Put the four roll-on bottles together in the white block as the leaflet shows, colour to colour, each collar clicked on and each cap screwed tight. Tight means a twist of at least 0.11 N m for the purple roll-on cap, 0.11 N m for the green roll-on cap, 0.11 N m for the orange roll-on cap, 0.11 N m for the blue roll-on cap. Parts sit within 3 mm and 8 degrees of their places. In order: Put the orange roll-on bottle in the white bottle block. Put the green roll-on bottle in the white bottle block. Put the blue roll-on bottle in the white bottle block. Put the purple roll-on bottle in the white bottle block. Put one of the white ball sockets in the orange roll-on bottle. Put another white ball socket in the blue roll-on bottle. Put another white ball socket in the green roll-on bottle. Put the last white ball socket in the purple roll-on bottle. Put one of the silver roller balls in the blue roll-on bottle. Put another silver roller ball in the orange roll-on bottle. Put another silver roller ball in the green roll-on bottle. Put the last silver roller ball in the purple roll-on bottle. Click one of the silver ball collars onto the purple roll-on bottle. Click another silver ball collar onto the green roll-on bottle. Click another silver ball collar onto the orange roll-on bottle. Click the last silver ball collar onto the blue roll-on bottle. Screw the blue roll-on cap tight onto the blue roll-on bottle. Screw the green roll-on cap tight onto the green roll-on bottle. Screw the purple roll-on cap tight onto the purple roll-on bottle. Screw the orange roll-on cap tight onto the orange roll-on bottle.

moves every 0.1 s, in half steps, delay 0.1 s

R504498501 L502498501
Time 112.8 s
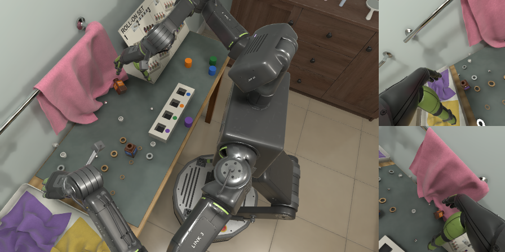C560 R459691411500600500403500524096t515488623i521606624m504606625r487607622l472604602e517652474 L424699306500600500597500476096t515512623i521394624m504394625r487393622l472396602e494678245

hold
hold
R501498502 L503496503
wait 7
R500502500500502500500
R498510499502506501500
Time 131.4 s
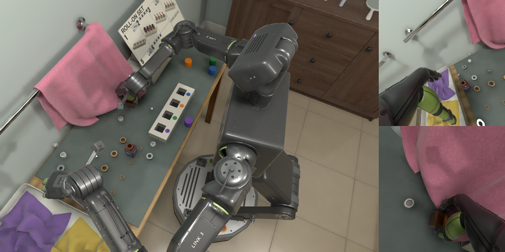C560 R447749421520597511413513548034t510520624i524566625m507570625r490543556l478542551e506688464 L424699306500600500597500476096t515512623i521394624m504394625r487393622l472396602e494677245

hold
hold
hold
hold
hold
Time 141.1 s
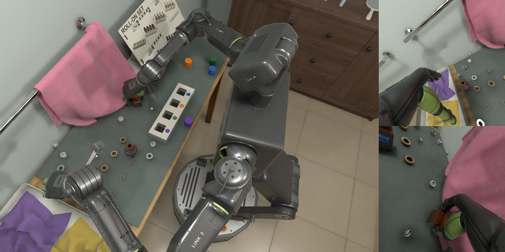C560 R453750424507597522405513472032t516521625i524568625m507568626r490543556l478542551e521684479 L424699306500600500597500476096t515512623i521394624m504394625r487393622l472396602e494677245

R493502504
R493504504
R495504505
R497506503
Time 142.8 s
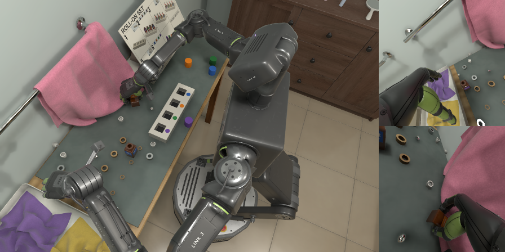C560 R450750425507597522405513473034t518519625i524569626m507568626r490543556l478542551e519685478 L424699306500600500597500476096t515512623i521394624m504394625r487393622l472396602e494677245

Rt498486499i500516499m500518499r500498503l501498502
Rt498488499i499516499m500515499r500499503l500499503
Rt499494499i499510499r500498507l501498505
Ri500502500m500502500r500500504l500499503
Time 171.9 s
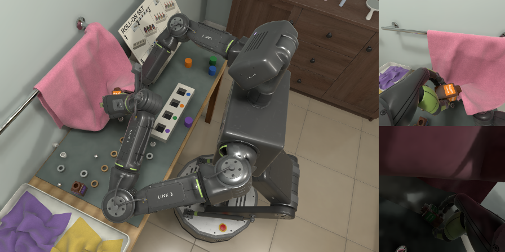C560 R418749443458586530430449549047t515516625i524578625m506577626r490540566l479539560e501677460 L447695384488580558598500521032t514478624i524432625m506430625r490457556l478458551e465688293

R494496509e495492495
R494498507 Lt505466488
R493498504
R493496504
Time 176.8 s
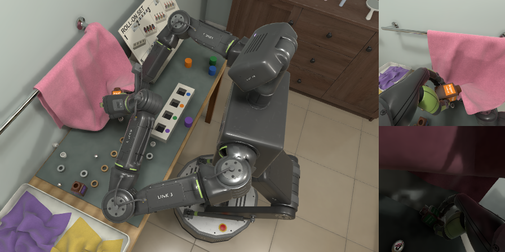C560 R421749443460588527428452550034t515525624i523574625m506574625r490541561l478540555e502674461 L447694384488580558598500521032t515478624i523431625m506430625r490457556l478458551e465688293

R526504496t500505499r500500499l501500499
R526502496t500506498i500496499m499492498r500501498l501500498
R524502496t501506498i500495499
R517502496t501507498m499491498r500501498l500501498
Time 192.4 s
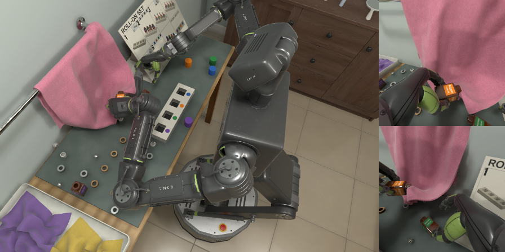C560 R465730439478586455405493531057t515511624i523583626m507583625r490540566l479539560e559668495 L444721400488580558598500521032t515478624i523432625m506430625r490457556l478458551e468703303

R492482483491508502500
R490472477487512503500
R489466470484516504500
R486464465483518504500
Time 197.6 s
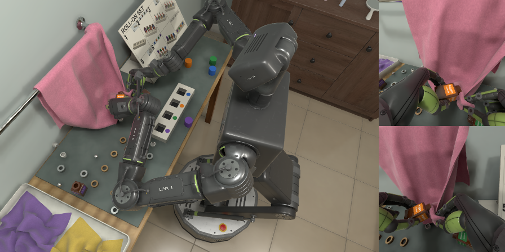C560 R451726417461571441417500555000t515536625i524551626m506551626r491540559l479540554e537675489 L444721399488580558598500520032t515478624i523432625m506430625r490457556l478458551e468703303

Rr499501498l500501498 L503496490
Rr499501499 L503494490
L503494488
Rr500502499l500501499 L503494488
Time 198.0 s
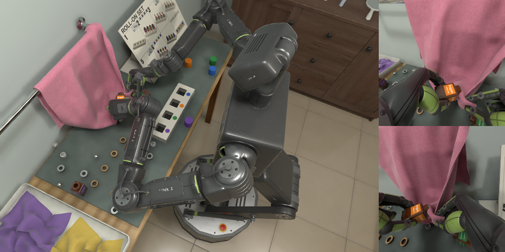C560 R451726416461571441417500555000t515536625i524551626m506551626r490541557l479541552e537675489 L444720398488580558598500521032t515478624i523432625m506430625r490457556l478458551e468702301

L503494488
L502492486e499490489
Rl500501500 L502492486
L502492486
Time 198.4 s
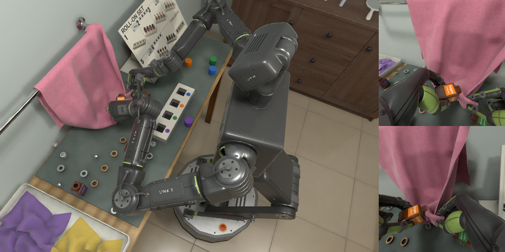C560 R451726416461571441416500555000t515536625i524551626m506551626r490543556l478541551e537675489 L445719396488580558598500520032t515478624i523432625m506431625r490457556l478458551e468702299

L502492486
L501490488t504466488i498519494
L501492490
L501492490
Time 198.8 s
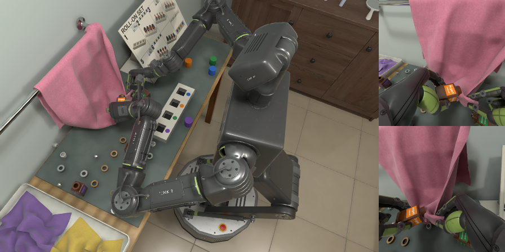C560 R451726416461570441416500555000t515536625i524551626m506551626r490543556l478542551e536675489 L445719394488580558598500520032t515478624i523432625m506431625r490457556l478458551e468701298

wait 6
L498492491
hold
L499492489
L499492487
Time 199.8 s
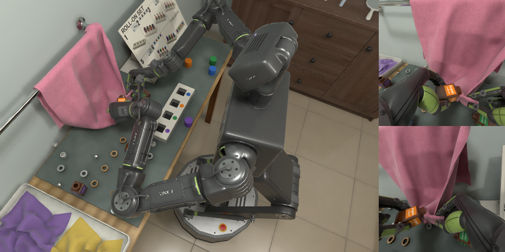C560 R451726416461570441416500555000t515536625i524551626m506551626r490543556l478542551e536675489 L446719394488580558598500520032t515479624i523432625m506431625r490457556l478458551e468701298

R503502505501502498500 L500492485
L500492485
L500492484
L500490484
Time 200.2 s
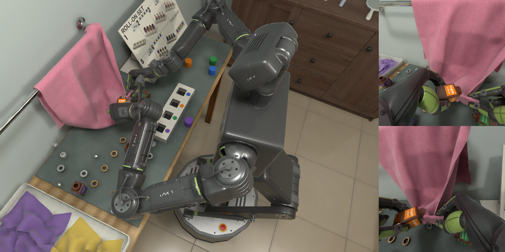C560 R451726415461570440416500555000t515536625i524551626m506551626r490543556l478542551e536675489 L446719393488580558598500520032t515479624i523432625m506431625r490457556l478458551e468701297

L498490483
L497490481
L497490481
L495490480
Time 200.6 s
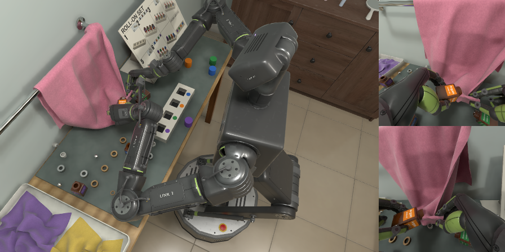C560 R451725415461570440416500554000t515536625i525551626m506551626r490543556l478542551e536675489 L447718391488580558598500520032t515479625i523433625m506432625r490457556l478458551e468701295

L495490480
L497488481
L496488483
Rm498479487 Lt503464487i498517494
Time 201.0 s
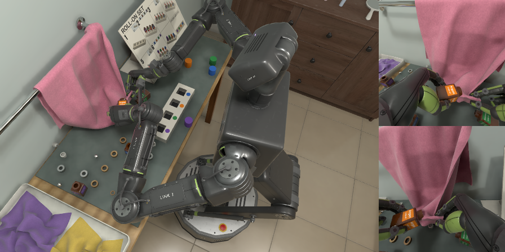C560 R451725414461570440416500554000t516536625i525551626m506551625r490543556l478542551e536675489 L447718390489580558598500520032t516480625i523433625m506432625r490457556l478458551e468701294

L494490484
hold
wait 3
L498490485498496514500t503460484i498519493m499517493
L500490485495494528500t504457482i498520492m499518492
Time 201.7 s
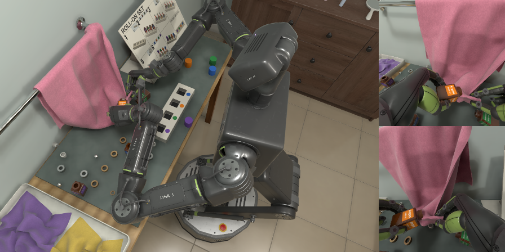C560 R451725414461570440416500554000t516536625i525551626m506550626r490543556l478542551e536675489 L447718390487580558598501520032t516480625i523433625m506432625r490457556l478458551e469701293

L501492488494494531500
L501492488493496533500t503456482e499496502
L502492486494496531500
L502490486497494528500
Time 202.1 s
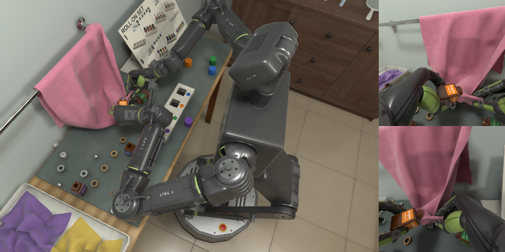C560 R451725414461570440416500554000t516536625i525551626m506550626r490543556l478542551e536675489 L447718390469578554595523520032t518480625i524433625m506433625r490457556l478458551e469702295

L500492485497494520500
L496492484500496508500
L491490485502496492500
L490490483504498478500
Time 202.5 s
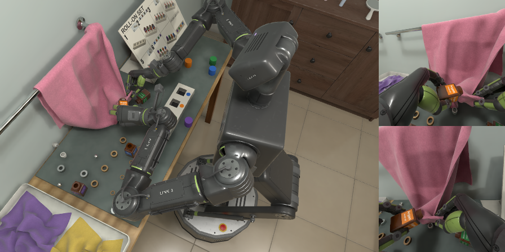C560 R451725414461570440416500554000t516536625i525551626m506550626r490543556l478542551e536675489 L448719390463576553593531521032t519480625i524433625m506433625r490457556l478458551e469703296

L490488483505498472500
L490488483506498470500e497486479
L489488485506498470500
L490488483506498470500
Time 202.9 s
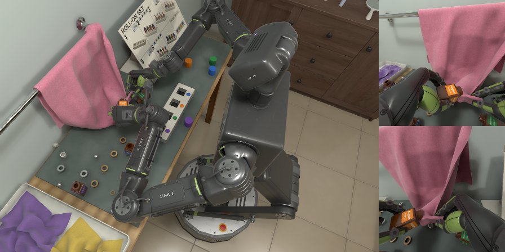C560 R451725414462570440416500554000t516536625i525551626m506550626r490543556l478542551e536675489 L447718389481580557598509520032t517480625i524433625m506433625r490457556l478458551e469702294

L490488483506500469500
L492490483506500469500
L490490481508500469500
L490490481508500469500e502490478
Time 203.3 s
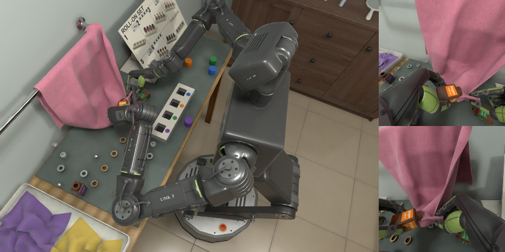C560 R451725414462570440416500554000t517536626i525550626m506550626r490543556l478542551e536675489 L447718389500580560597486519032t515480625i524434625m506433624r490457556l478458551e469701292

L490490481506500470500
L490490483505500474500
L492488483504500485500
L494490484501498496500
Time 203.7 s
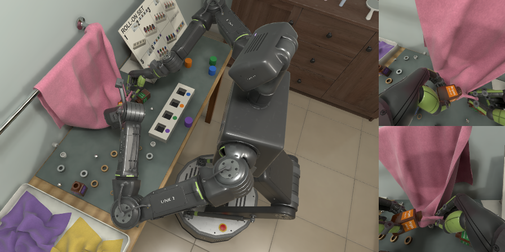C560 R451725414462570440416500554000t517536626i525550626m506549625r490543556l478542551e536675489 L447718389515576563593467517032t515480625i524434625m506433624r490457556l478458551e469700291

L496490484497496510500
L500488485496496524500
L501490488494498530500
L501490488494496530500
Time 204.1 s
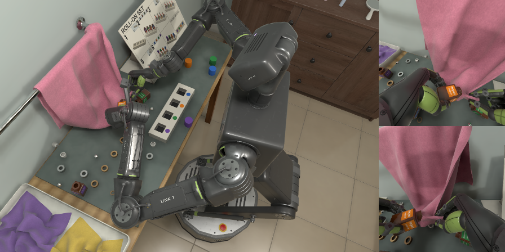C560 R451725414462570440416500554000t517536626i525550626m506549625r490543556l478542551e536675489 L447718389506578562596479518032t515480625i524434625m506433624r490457556l478458551e469700291

L501490488494496530500
L501490488495496528500
hold
hold
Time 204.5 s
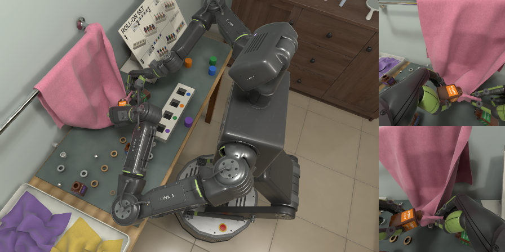C560 R451725414462570440416500554000t517536626i525550626m506549625r490543556l478542551e536675489 L447718389489580559598498520032t517480625i524434625m506433624r490457556l478458551e469701292

L495492486499498502500
hold
hold
hold
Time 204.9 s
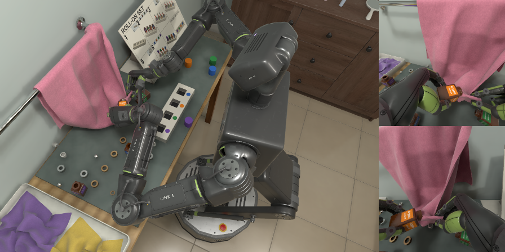C560 R451725414462570440416500554000t517536626i525550626m506549625r490543556l478542551e536675489 L447718389489580559598499519032t517480625i524434625m506433624r490457556l478458551e469701292

hold
hold
hold
Lt501456481
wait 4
L496490484
L494490482
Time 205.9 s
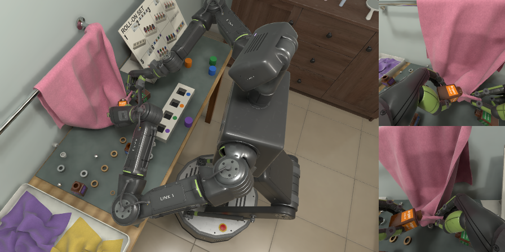C560 R451725414462570440416500554000t517536626i525550626m506549625r490543556l478542551e536675489 L447718389489580559598499520032t517480625i524434625m506433624r490457556l478458551e469701292

L495490480t503456481
L495490478
L495490478
Ri491476488 L495488478
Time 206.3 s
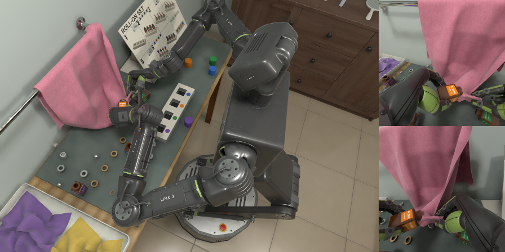C560 R451725414462570440416500554000t517536626i525550626m506549625r490543556l478542551e535675488 L447718388490580559598499519032t518480625i524433625m506433624r490457556l478458551e469701291

L494486474
Rt504547473 L493486471e500486477
Rt504548473m498480487 L493486473
L494486474
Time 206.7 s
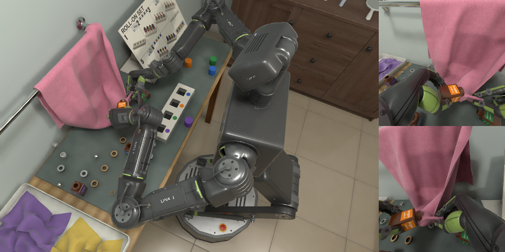C560 R451726414462570440416500554000t518535626i525550625m506548625r490543556l478542551e535675488 L447717386489580559598499520029t520478624i524435625m506434624r490457556l478458551e469700290

L497488479t501459482
L497490481
L496490483499498502500
L496492483
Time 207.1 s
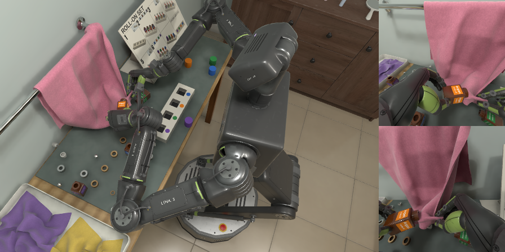C560 R451726415461570440416500555000t518535626i525550625m506548625r490543556l478542551e536675489 L447716384489580559598499520026t519475624i524434625m506434624r490457556l478458551e469699287

L496492484
Lt502459482i496526491m500517493
Lt504464484i495532489m500506499
L499492489t505466485i495534488m500503501
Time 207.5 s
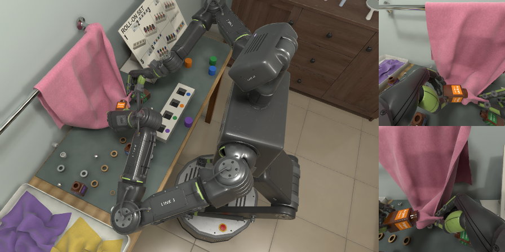C560 R451726415461570440416500554000t518535626i525550625m506548625r490543556l478542551e536675489 L447716383488580559598500520014t516468622i525428626m506452617r490457556l478458551e470699287

Li495536487m500501501
Lt506465484
hold
hold
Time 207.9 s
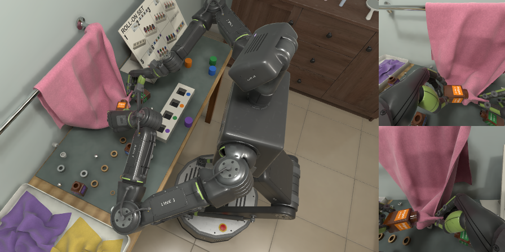C560 R451726415461570440416500555000t518535626i525549625m506548625r490543556l478542551e536675489 L447716383488580559598500520013t516470623i528431627m506454617r490457556l478458551e470699286

Lt507463483
hold
hold
Lt507464483i491534486
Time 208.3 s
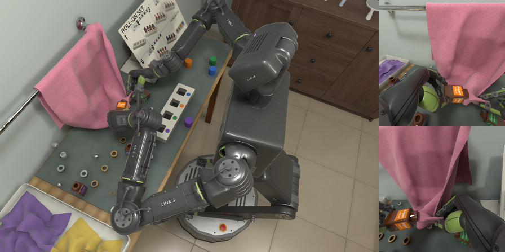C560 R451726415461570440416500554000t518535626i525550625m506548625r490543556l478542551e536675489 L446716383488580559598500520013t517470624i528430627m506454617r490457556l478458551e470699286

hold
R501500511 L500496494t508464483i491535485
R501498511 L499498498
R502492509 L499500504
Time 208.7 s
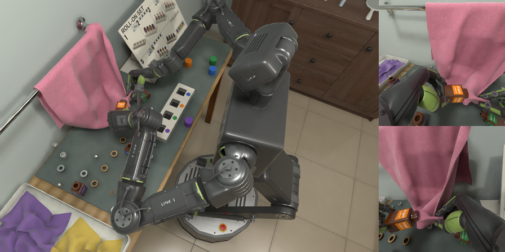C560 R451726415461570440416500555000t518535626i525550626m506548625r490543556l478542551e536675489 L447716383488580558598500520013t518470624i527430627m506454617r490457556l478458551e470699287

R502486507 L502500509
R503482505 L505502514
R503480503 L506504516t509464483i492536485
R502478499 L508504519
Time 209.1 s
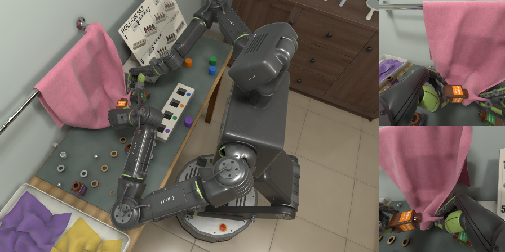C560 R451723416461571441417500555000t517535626i525550626m506548625r490543556l478542551e537674489 L447717386488580558598500521013t517470624i527430627m506454617r490457556l478458551e469700289

R501480496 L510506519
R501480496 L508506519
R501480498 L506506518
R502480499 L506506518
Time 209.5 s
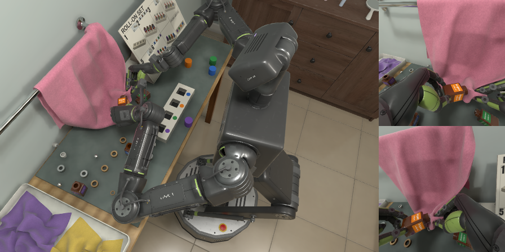C560 R451719416461571441417500555000t517535626i525550626m506548625r490543556l478542551e537672489 L448718390488580558598500521014t523470624i522429627m506454617r490457556l478458551e469702294

R502480499 L506506516t502464484i498536486
R502484499 L504504509e497496510
R503490497 L503502505
hold
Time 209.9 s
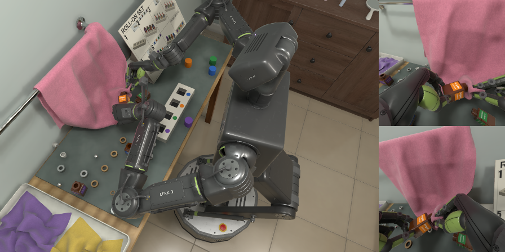C560 R451716417461571441417500556000t517536626i525550626m506548625r490543556l478542551e538670490 L449720393488580559598500521013t522470624i519429627m506454617r490457556l478458551e468702297

Lt502466484
hold
Lt501466485i500536485
hold
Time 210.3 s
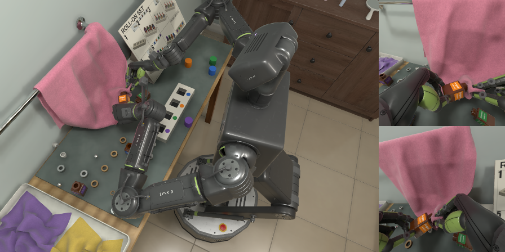C560 R451716417461571441417500556000t517536626i525550626m506548625r490543556l478542551e538670490 L449720393488580559598500521013t522469624i519428627m505454617r490457556l478458551e468702297

hold
hold
hold
Li492536484
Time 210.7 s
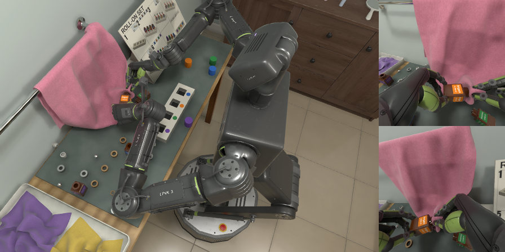C560 R452716416461571441417500555000t517536626i525550626m506548625r490543556l478542551e538670490 L448720393487580558598500521012t517469624i528430627m506454617r490457556l478458551e468702297

Lt508466484i492536484
hold
Lt510465484i494537484m500501500
hold
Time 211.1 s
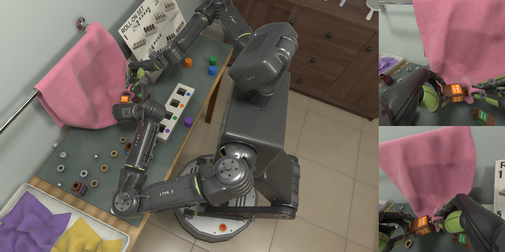C560 R452716417461571441417500555000t517536626i525550626m506548625r490543556l478542551e538670490 L449720393488580559598500521013t516469624i523429627m506454617r490457556l478458551e468702297

hold
hold
hold
hold
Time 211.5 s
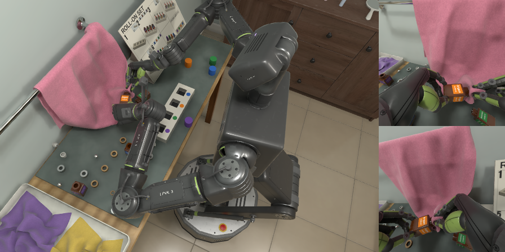C560 R452716417461571441417500555000t517536626i525550626m506548625r490543556l478542551e538670490 L449720393488580558598500521012t518470624i527430627m506455617r490457556l478458551e468702297

Lt509466484m500499500
hold
hold
hold
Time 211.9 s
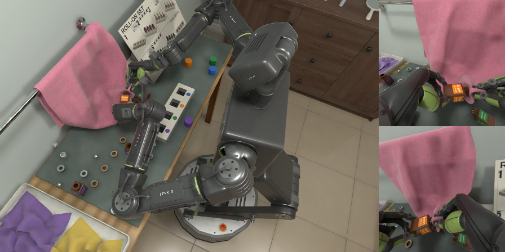C560 R452716417461571441417500555000t517536626i525550626m506548625r490543556l478542551e538670490 L449720393488580558598500521013t519470624i527430627m506454617r490457556l478458551e468702297

L503498497
L502498494
L502498492
hold
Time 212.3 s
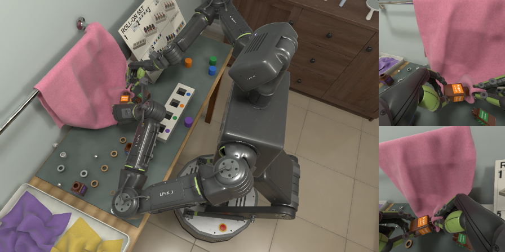C560 R452716417461571441417500555000t517536626i525550626m506548625r490543556l478542551e538670490 L449720393488580558598500521013t519470624i527430627m506454617r490457556l478458551e468702297

L501500496
L501500496
hold
hold
L503496497t506473490i494526491
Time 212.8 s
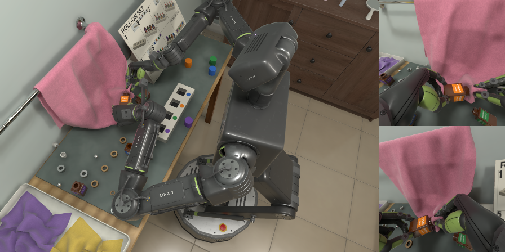C560 R452716416461571441417500555000t517536626i525550626m506548625r490543556l478542551e538670490 L449720392488580559598500521013t520470624i527430627m506454617r490457556l478458551e468702296

L503496495t502490498i497510498
Lt500501500i500499500m500499500
Lt499503500i501497500m500497501
L502498499t500504499i501495499m500494501
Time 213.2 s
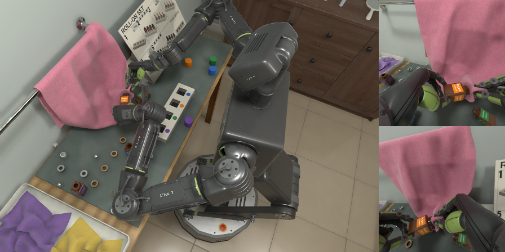C560 R452716416461571441417500555000t517536626i525550626m506548625r490543556l478542551e538670490 L449720392488580558598500521016t520472624i526429627m506454617r490457556l478458551e468702296

Lt498515499i499488498m501478505r500502504l501502502
Lt496522499i498482497m501472506r500501503l501503503
Lt496516500i498490499m501474506r500502507l500501504
Lt497507501i498498500m500482503l500501503
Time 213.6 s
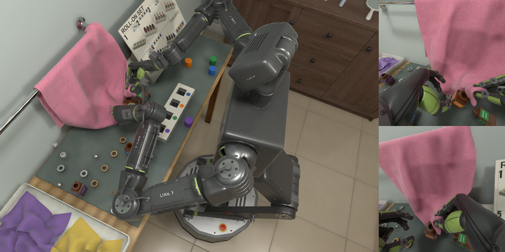C560 R452716416461571441417500555000t517536626i525550626m506548625r490543556l478542551e538670490 L449720392488580558598500521044t518485624i526416625m506435622r490459559l479460553e468702296

Li499504501m500490502r500500504
Lt500498500m500494500r500500502l500500502
Lt500499500r500500502l500500502
hold
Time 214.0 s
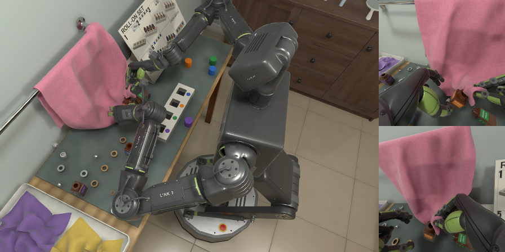C560 R452716416461571441417500555000t517536626i525550626m506548625r490543556l478542551e538670490 L449720392488580558598500521061t515492625i524415626m507417626r490459564l478461556e468702296

Lr500500502l501500502
hold
Ll500500502
Ll500500501
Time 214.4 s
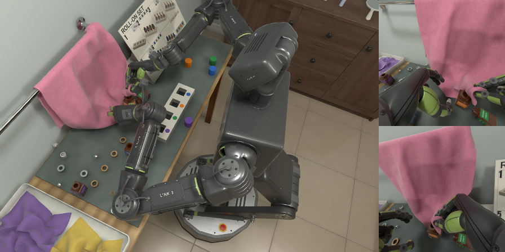C560 R452716416461571441417500555000t517536626i525550626m506548625r490543556l478542551e538670490 L449720392488580558598500521061t515491624i524415626m507415625r490459566l479461558e468702296

hold
hold
hold
hold
